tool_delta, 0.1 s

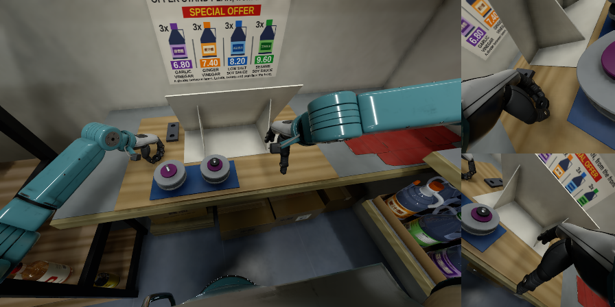R 129 357 313, 0 100 0, -16 0 99, 96, tips 15 -12 123, 24 105 125, 6 106 125. L -291 502 421, 0 100 0, -35 0 -94, 25, tips 15 -26 124, 24 -65 125, 6 -66 125. Base. Camera 529, 0 75 66, 100 0 0

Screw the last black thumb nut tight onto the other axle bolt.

Rt500500501i500500500m500500500 L500500500500500500485t501488497i499507498m500506498 B500500500
